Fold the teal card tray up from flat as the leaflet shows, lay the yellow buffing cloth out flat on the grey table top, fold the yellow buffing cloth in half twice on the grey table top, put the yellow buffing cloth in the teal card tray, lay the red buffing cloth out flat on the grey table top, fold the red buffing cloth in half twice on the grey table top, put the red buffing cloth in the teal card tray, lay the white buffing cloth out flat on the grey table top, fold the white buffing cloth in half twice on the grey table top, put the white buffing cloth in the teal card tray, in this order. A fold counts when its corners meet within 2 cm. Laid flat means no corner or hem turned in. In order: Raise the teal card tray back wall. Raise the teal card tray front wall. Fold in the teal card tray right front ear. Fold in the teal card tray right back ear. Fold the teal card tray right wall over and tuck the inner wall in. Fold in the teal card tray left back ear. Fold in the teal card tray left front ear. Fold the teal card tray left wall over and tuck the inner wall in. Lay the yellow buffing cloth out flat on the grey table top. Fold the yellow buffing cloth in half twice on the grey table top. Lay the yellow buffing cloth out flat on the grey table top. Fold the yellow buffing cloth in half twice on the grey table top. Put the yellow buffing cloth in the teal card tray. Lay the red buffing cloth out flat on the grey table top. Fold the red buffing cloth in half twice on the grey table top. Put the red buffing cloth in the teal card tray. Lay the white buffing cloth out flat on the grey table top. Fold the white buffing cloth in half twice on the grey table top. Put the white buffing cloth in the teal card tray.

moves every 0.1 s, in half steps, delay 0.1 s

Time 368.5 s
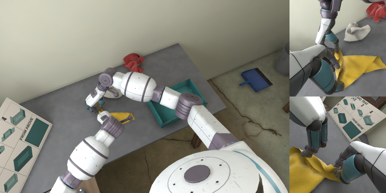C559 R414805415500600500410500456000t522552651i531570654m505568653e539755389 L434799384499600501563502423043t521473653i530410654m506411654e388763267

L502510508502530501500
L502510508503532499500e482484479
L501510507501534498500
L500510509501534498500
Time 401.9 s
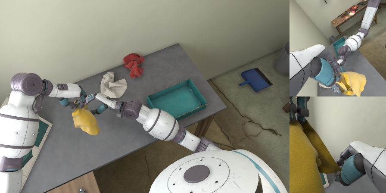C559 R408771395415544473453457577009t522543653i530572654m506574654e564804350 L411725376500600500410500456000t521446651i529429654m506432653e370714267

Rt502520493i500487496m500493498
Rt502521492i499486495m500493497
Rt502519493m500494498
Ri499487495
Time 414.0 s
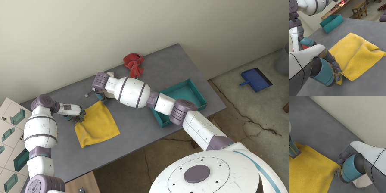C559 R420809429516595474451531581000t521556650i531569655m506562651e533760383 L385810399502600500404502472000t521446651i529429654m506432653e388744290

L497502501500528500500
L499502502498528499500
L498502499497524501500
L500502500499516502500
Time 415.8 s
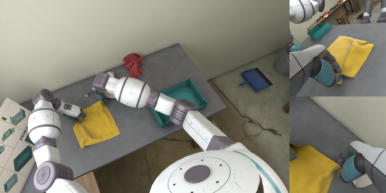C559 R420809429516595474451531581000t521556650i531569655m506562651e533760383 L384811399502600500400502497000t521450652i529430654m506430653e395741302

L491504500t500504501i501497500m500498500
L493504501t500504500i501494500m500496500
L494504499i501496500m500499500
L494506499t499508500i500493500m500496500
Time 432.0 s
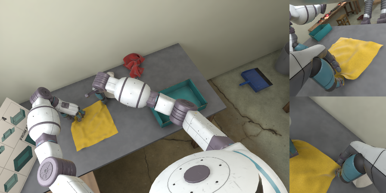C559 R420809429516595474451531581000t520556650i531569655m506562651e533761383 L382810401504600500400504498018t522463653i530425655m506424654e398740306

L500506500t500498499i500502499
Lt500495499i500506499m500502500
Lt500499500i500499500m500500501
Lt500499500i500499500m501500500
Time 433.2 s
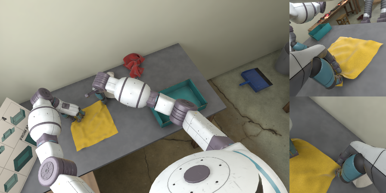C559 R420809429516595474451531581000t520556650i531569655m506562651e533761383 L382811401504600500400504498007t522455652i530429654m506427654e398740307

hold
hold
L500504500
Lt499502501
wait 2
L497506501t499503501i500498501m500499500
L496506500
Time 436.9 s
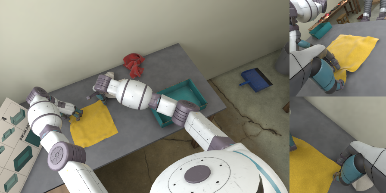C559 R419810431511598481449522583012t522542654i530574655m506574654e536763383 L376811403504600500400504497038t523470653i530411655m506411654e408733320

R505490507t500499500i500501500m500501500 L496490500t498505500i500500499m500501500
R507484504504500502500t500496500i500503500m500503500 L496486498500496500500t499506500i500497500m500497500
R508482502505500503500t500494500i500506500m500506500 L499482497500490500500t500501500i500499500m500499500
R510482499505500503500t500491500i500509500m500509500 L499482488500480500500t501502500i500497500m500496500
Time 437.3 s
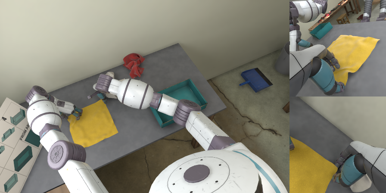C559 R420808433510598484449519584018t521539653i530577655m506577654e538763384 L375809404503600500400503497048t521477653i530409654m506409655e406732319

R509480491504500505500t500492500i500508500m500508500 L500478484502470501500t501499500i500499500m500499500
R510480490507500504500m500504500 L500478479501464503500t501500500i500499500m500499500
R509480487507500504500t500498500 L502476480500462500500e444524406
R511480488505500503500 L503476481501462498500
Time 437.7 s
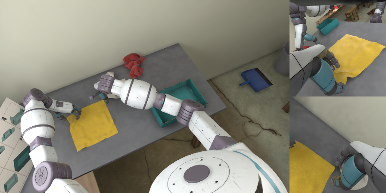C559 R422803432507599490448512585037t521529653i530587655m506587654e543765385 L375804400501600500403501474051t522478653i530406654m506406655e390741296

R511482488505500503500 L501476482503462499500t500499500m500501500
R509480487505500503500 L501478482502462501500
R509480487505500503500 L501476482500462500500i500501500
R506484485505498503500 L503482481500462500500
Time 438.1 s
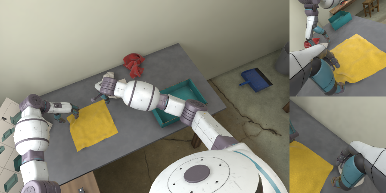C559 R424799429504600494448507585038t521529653i530587655m506587654e547766386 L375799397500600500414500449050t522477653i530406654m506407655e382743280

R503492481504496502500e514500503 L502490483503462499500t500499500m500501500e475504432
R500498479502496501500 L503498481503462499500t500497500i500501500
R500500479502496501500 L503496481503462499500t500499500
R501500478500494500500 L507498483501462498500t500498500i500501500m500501500
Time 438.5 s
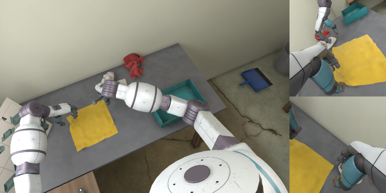C559 R425797426502600497446504584038t521529653i530587655m506587654e550766386 L376797393499600500432499427047t522476653i530408654m506408654e378744266

R503498479499494502500 L506498485503462499500t499500500
R501496478501494503500 L506498485503462499500t500498500i500501500
R501498478502496501500 L505500482503462499500t500499500m500501500
R499496477502496501500 L505498482501464498500t500498500i500501500
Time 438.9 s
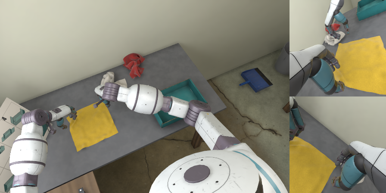C559 R425797422501600497443503582038t521529653i530587655m506587654e551768385 L377797390500600500452500412046t522475653i530409654m506408654e376745258

R499496477502494501500m500501500 L505500482501464498500t499500500
R500498479 L504498484502462501500i500501500m500501500e489490458
R500498479500496500500 L506498485502462501500t500499500
R501498478500494500500 L504498484503464499500t500498500
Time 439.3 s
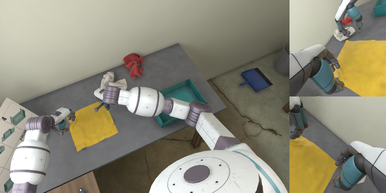C559 R425796417501600499440501580038t521529653i530587655m506587654e552769385 L378796387500600501478501403044t521474653i530410654m506409654e374744248

R502496476502494501500 L504498484501464498500t500499500m500501500
R502498476502494501500 L505500482500462500500i500501500
R502500476502496501500t500499500i500501500 L506498485500462500500
R501498478502496501500e509500500 L506498485500462500500t500498500
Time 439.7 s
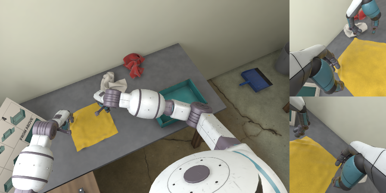C559 R425796412500600500437500578038t521529653i530587655m506588654e554770384 L379796383500600502505502400042t521473653i530410654m506411654e373744242

R501498478502494501500 L506498485500462500500t500500499i500501500m500501500
R501496482 L505498487500468500500t500500499
R500500487 L506500489499478502500t500501500
R499500493499498502500 L503500495499488502500
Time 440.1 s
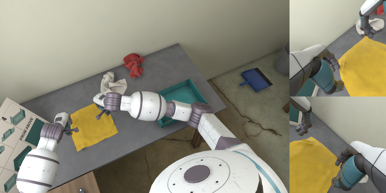C559 R425795407499600501434499576039t521528653i530588655m506588654e555771384 L380795380500600502533502406040t521472653i530412654m506412654e373745239

hold
hold
L502500501500500500500
hold
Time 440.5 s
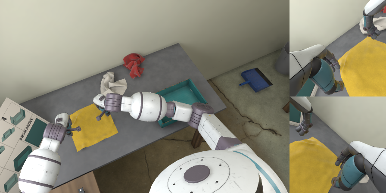C559 R425795406499600501434498575039t521528653i530588655m506588654e556771384 L380795379499600502536502407041t521473653i530412654m506412654e374746239

hold
R499506502500504500500 L499506502
R497516501500506500500 L499516506
R497528501501510498500 L499528511e502506508
R499536502503514499500 L497536514502500501500
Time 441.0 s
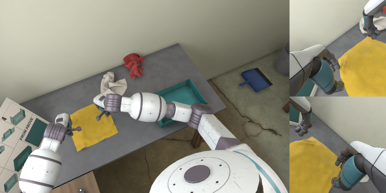C559 R425797407499600501436498576039t521528653i530588655m506588654e555772383 L380797380499600502536502407041t521473653i530412654m506412654e374746240

R499540502502516501500 L497540514
R500538500500516500500 L499538511
R498528499 L501530507
R500522500 L499522502
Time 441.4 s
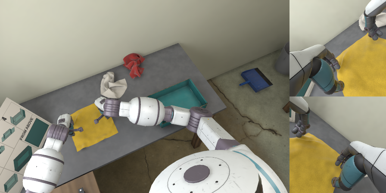C559 R425805407499600501445498584039t521528653i530588655m506588654e553776379 L380805383499600502536502407041t521473653i530412654m506412654e376750242

R500518500 L500518500
R500518500e504502500 L500516500
R500514500 L502514501
R500512500 L499510502
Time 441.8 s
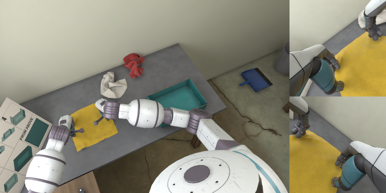C559 R425809407499600502445498584039t521528653i530588655m506588654e553777379 L380809383499600502536503407041t521473653i530412654m506412654e376751243

L500506500
hold
hold
hold
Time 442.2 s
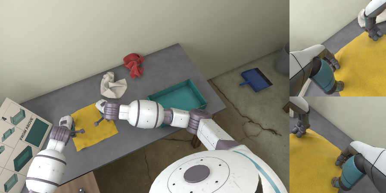C559 R425810407499600502445498584039t521528653i530588655m506588654e554777379 L380810383499600503536503407041t521473653i530412654m506412654e376752243

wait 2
R500502500 L500502500
R500506500 L500506500
R500508500 L499508502
R500508500 L499508502
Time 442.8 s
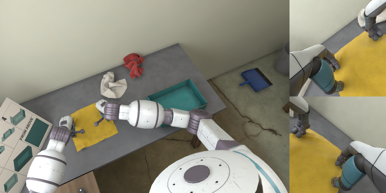C559 R425811407499600502445498584039t521528653i530588655m506588654e554777379 L380811383499600503536503407041t521473653i530412654m506412654e376752243

R499506502 L500508500t500499500
R499508502t500501500i500498500m500499500 Lm500501500
hold
R502510501t501506499i500496499m500498499 Lt501492499i500504500m500502500
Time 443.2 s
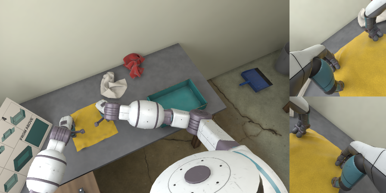C559 R425811407499600502445498583038t521528653i530587655m506587654e554778378 L380811383499600502536503407040t521473653i530412654m506412654e377752243

Rt501511498i500494498m500497499 Lt501486498i500509499m500504499
R501508503t501512498i500494498m500497499 L499510502t502481496i500511497m500506498
Rt502516497i500492498m500496499 L499508502t501483496i500511497m500507498
Rt501512497i500493499m500496499 Lt501491498i500506499
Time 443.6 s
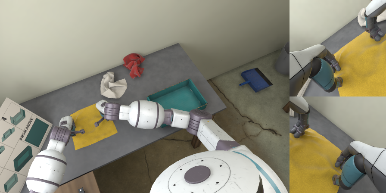C559 R425812407499600501445498584024t522537651i530580653m506584653e554778378 L380812383499600502536502407017t523458650i530422652m506417653e377752243

R499506502t501507499m500496500 L500504500t500500501i500501501m500502501
R500506500t500501501i500499501 L500504500t499505502i500498501
Rt499496502i500501501 L500506500t499506502i500497501m500501501
Rt499495502 L500508500t499506502i500497501
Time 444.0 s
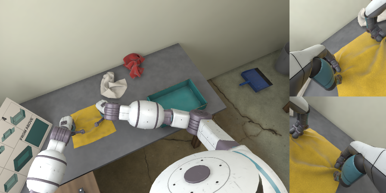C559 R425812407499600502445498584010t523547650i530575653m506579653e554778378 L380812383499600503536503407010t523454650i530424653m506421653e377753243

R500508500t499494502i500502501m500499501 Lt499507502m500500501
R500510500t499493502m500500501 Lt499507502i500498501
Rt499493502i500502501 L501510498t499508502i500498501
Rm500500501 Lt499507502
R500510500t499493502i500502501 Lt499507502i500498501
L500510500i500498501
R500510500t499493502i500502501m500501501 Lt499507503
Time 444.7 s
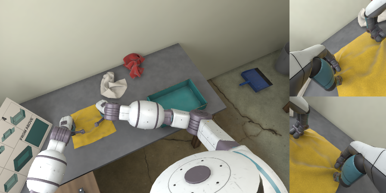C559 R424812407499600502445498584014t522544651i530577654m506578654e554778378 L380812383499600503536503407015t522457651i530422654m506421654e377753243

Rt499495502m500500501
Ri500501500 L501510498t500505501i500500501
R500508500t500501500i500497499m500498499 L499510497t500499500i500505499m500503500
Rt500505499i500494499m500497499 Lt501494498i500508498m500504499
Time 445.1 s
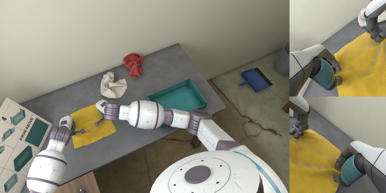C559 R424811407499600502445498584015t522543652i530578654m506578654e554778378 L380811383499600503536503407017t522458652i530421655m506421654e377753243

Lt501491498i500508498m500504499
R502508501t501510497i500493498m500496499 L500508500t501489497i500507498m500504499
R501508503t501509497i500494498 Lt500492498
Rt501506499i500497499 L499506502t500496499
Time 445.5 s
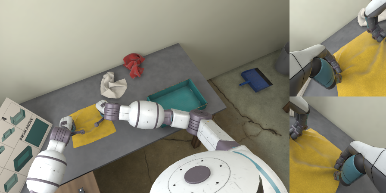C559 R425812407499600502445498584001t522550650i530570652m506573653e554778378 L380812383499600503536503407001t523450650i530430652m506427653e377753242

R500508500t500502500i500499500 L499506502t500498500i500501500m500501500
Rt500501500 L499508502t499500500
Rt500499501i500500501m500500501 Lt499502501i500500501
Rt500497501i500501501 Lt499503502i500499501m500499501
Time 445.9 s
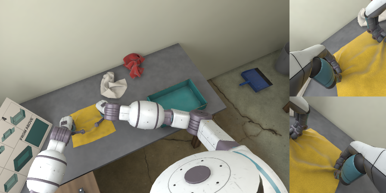C559 R425812407499600502445498584000t522550651i530570653m506572653e554778378 L380812383499600503536503407001t523450651i530430653m506428653e377753243

hold
Rt500501500i500499500m500499500 Lt500499500i500501500m500501500
Rt500502500i500498500 Lt500498499i500503499m500503499
Rt501507498i500495498m500497499 Lt500494498i500506498m500504499
Rt501512496i499492497m500495499 Lt500492497i500507498m500504499
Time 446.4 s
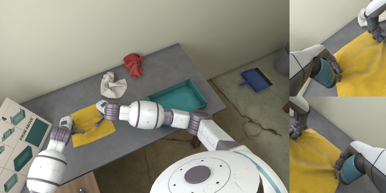C559 R425812407499600502445498584000t522550651i530569653m506572653e554778378 L380812383499600503536503407000t523450651i530430653m506429653e377753243

Rt502517493i499488495m501494497 Lt501485494i499511496m500505498
R499510502t502518493 Lt502482493i499513495m500505498
Ri500487495m500494498 L498508499
Lt502482493
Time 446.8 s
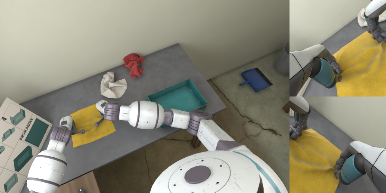C559 R425812407499600502445498583000t522551651i529569653m506570653e554778378 L380812383499600503536503407000t522449651i530431653m506433652e377753243

Rm500494498 Lt502482493i500514495
Rt502518493 Lm501503499
L499510502t502481493
hold
Lm500504499
Li499515494
R499508502 Lt502481492
R501506503 L500506500
R502502501500502500500 L500502500t502480492
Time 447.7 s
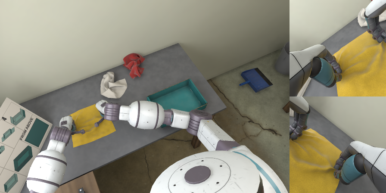C559 R425812407499600502445498584000t522551651i530569653m506570653e554778378 L380812383499600503536503407000t523448651i531431654m506434653e377753243

R502496501 L500496500
R503488499t502519493i499486495 L500488500
R501482498 L499482502i498516494m500504498
R501480498m501494498 L499480502
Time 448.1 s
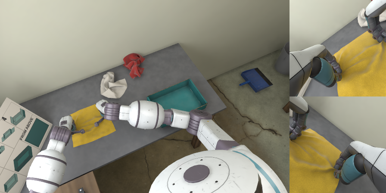C559 R425811407499600502446498584000t522551651i530569653m506570653e554778378 L380811383499600503536503407000t523448651i531430654m506434653e377752243

R501482498i500485494m501493497 L500482500i499516494
R501482498t502520492 L498482499
R500480500m500493497 L500480500
R500476500 L502476501i499516494
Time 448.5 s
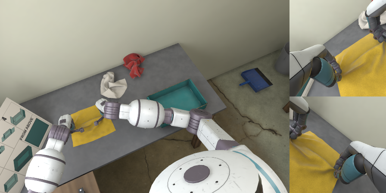C559 R425807406499600502446498584000t522551651i530569654m506569654e554777379 L380807383499600503536503407000t522448652i530431654m506435652e376751243

R500470500 L502470501
R500466500e494484511 L500466500
R500466500 L498466499
R500466500 L498468499
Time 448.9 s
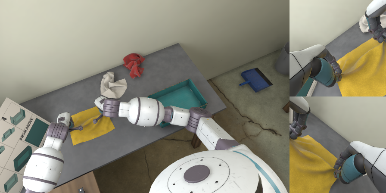C559 R425800406499600502446497584000t522551652i530569654m506569654e553775380 L380800383499600503536503407000t522448652i529431654m506435652e375749243

R500464500 L500464500
R502458501 L499458502e492480502
R501456498 L502454501
R500456500 L502452501
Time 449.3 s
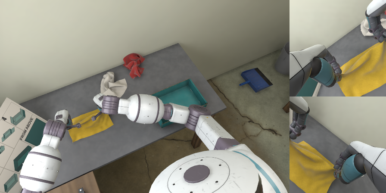C559 R425793407499600502446497584000t522551652i530569654m506569654e552772382 L380793383499600503536503407000t522448652i529431654m506435652e374746243

R500456500e489478512 L503454499
R499456502 L501456498
R500462500 L501464498
R500470500 L500472500
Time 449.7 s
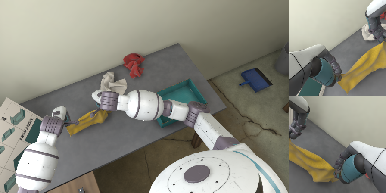C559 R425783407499600502446497584000t522551652i530570654m506569654e550768385 L380783383499600503536503407000t522448652i529431654m506435652e373742244

R500484500 L500484500
hold
R500500500
hold
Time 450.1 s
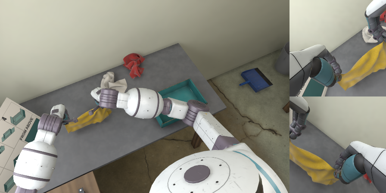C559 R425779407499600502446498584000t522551652i530570654m506569654e549767385 L380779383499600503536503407000t522448652i529431654m506435652e372741244

hold
hold
hold
hold
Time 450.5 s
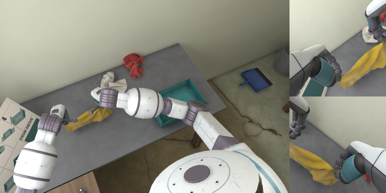C559 R425779407499600502446498584000t522551652i530570654m506569654e549766385 L380779383499600503536503407000t522448652i529431654m506435652e372741244

hold
hold
hold
hold
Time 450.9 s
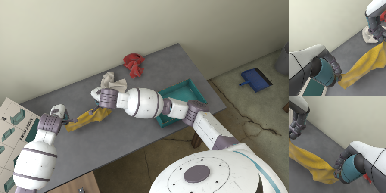C559 R425779407499600502446498584000t522551652i530570654m506569654e549767385 L380779383499600503536503407000t522448652i529431654m506435652e372741244

hold
hold
hold
hold
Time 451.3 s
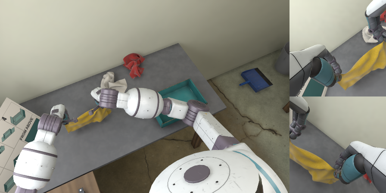C559 R425779407499600502446498584000t522551652i530570654m506569654e549767385 L380779383499600503536503407000t522448652i529431654m506435652e372741244

hold
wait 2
R500506500 L497506501502500501500
R499512502501500503500 L497512501
R500520500503500504500 L496518498504500502500
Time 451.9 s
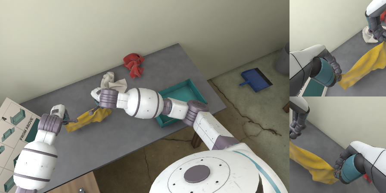C559 R425780407498600502446497584000t522551652i530570654m506569654e549767385 L380780383499600503536504407000t522448652i529431654m506435652e372742244

R502522496505500503500 L499522497
R508522486507500504500 L505524487506500501500
R512520477508500507500 L512524474510500503500
R517522468508500507500e529520493 L515522467512500504500
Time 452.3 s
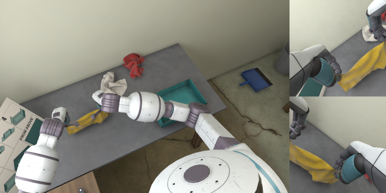C559 R426784405496600506446493584000t522551652i530570654m506569654e551770384 L380784382498600507536507407000t522448652i529431654m506435652e373743241

R518520467509500505500 L515518467511500504500e499500452
R516522466509500505500 L515520467510500503500
R516526466509500505500 L516524466509500505500
R516528463509500505500 L518526467509500505500
